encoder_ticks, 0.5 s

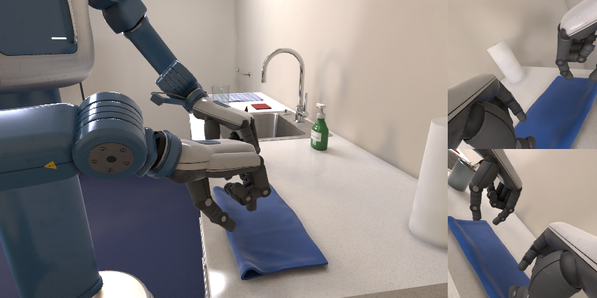R joints 45 31 -63 94 78 -39 -35, 715 53 999, 17 31 -93, 23 91 35, 18, tips 21 39 177, 22 93 178, 9 62 105, -14 57 94, -30 55 84. L joints 9 38 -38 130 -8 -82 70, 611 203 999, 26 -6 -96, -92 -30 -23, 18, tips 21 -39 176, 22 -94 178, 9 -62 106, -14 -57 93, -31 -55 85. Torso joints 575. Camera 975 -322 1282, -58 74 -33, 80 60 -3
2562,2404,1336,3122,2930,1604,1647,18,21,39,177,22,93,178,9,62,105,-14,57,94,-30,55,84,2152,2484,1610,3529,1958,1110,2843,18,21,-39,176,22,-94,178,9,-62,106,-14,-57,93,-31,-55,85,575

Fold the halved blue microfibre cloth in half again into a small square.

2594,2373,1308,3108,3024,1527,1385,18,21,38,177,21,94,178,9,62,105,-14,57,94,-30,56,84,2260,2576,1611,3445,2265,1304,2652,18,21,-39,177,21,-95,178,9,-62,105,-14,-57,93,-30,-55,84,575
